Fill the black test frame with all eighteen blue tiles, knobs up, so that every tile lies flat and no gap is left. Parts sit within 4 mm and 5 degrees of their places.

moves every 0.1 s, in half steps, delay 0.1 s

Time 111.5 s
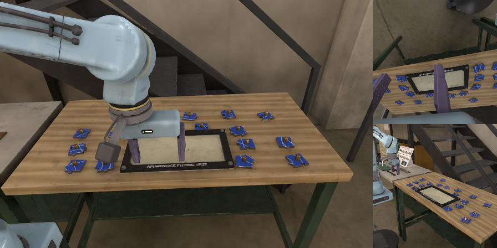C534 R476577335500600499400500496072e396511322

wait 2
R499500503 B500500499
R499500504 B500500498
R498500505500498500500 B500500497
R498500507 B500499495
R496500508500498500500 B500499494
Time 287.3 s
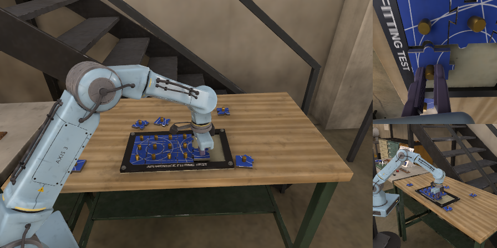C534 R508640415500600499478501598013e447555373

R497502497
R499506498
R499508498
R499510498
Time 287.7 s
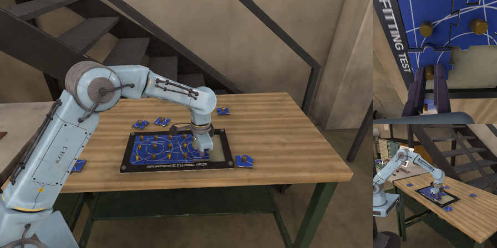C534 R508641414500600499478501598013e447555373

R497508499
R497508499
R499506498
hold
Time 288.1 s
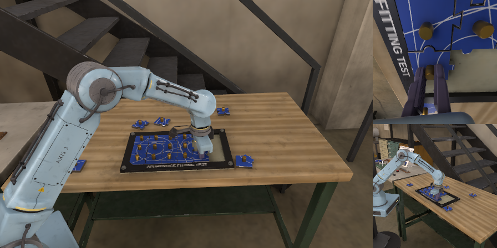C534 R508643414501600499478501597013e447556373

hold
R499502498500500500514
R499502498500500500508
hold
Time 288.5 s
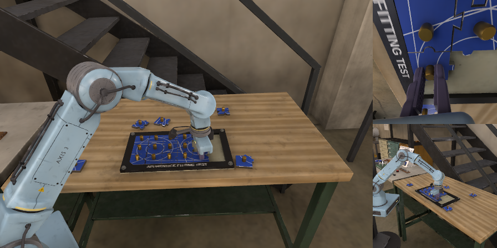C534 R508644414501600499478501597024e447556373

hold
R500498500498500501509
R500488500
R499476503
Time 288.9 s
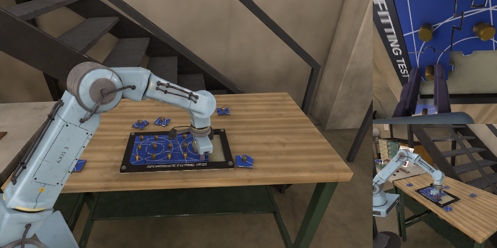C534 R508643414500600498478502597025e447556373

R499464504
R498460505500498500500
R489472510500490500500
R475484521500478500500
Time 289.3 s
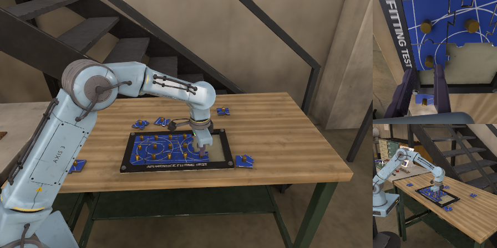C534 R507636415501600498476502597030e446554372

R452494540500460500500
R432498555500444500500
R419500566500432500500
R414500569502424499500
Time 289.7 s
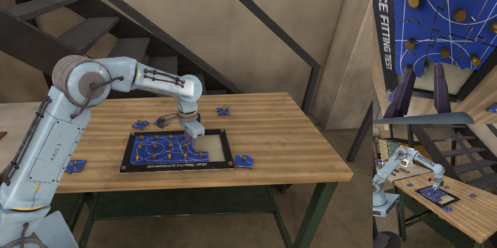C534 R495634424501600498445502584030e441552373

R409500573503420501500
R410500571500424500500
R414500569500424500500
R412500570500422500500
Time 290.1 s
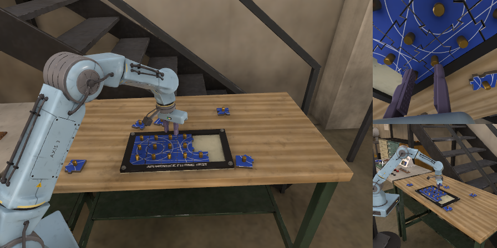C534 R473635442501600499405501531030e435552377

R414500571503422501500
R414502571503424501500
R416504569500424500500
R419510566500428500500
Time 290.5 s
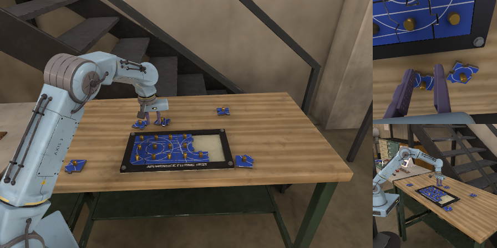C534 R457635456500600500402500480030e432554382

R433518557501440502500
R451522542501454502500
R469518527502472499500
R486512513502486499500
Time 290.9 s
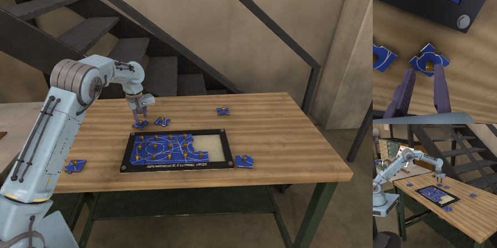C534 R443639467500600499419499441030e430560390

R495506504
R500504500
hold
hold
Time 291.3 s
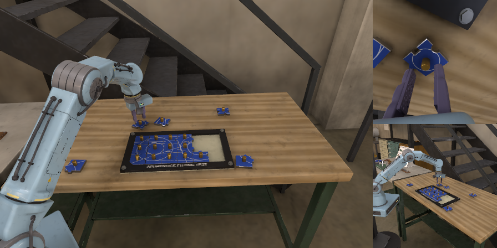C534 R442640468500600500421500438030e429562392

R503508503
R506516506
R506522506
R506520504
R505516502
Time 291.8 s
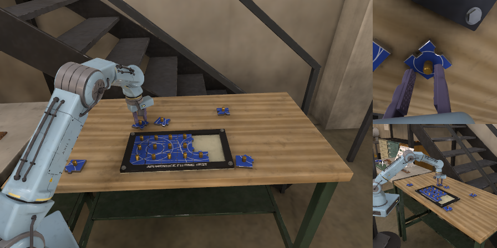C534 R443644469500600500421500438030e430564394

R503512503500500500470
hold
hold
hold
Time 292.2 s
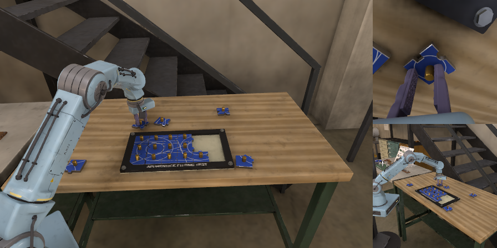C534 R444646469500600500421500438021e431565394

hold
R500500500
R500498500
R500486500
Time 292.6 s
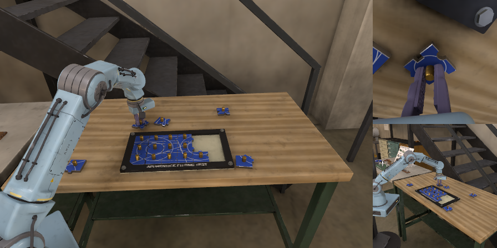C534 R444646469500600500421500438013e431565394

R502472499
R508456493500504500500
R521448487500510500500
R541452471500522500500
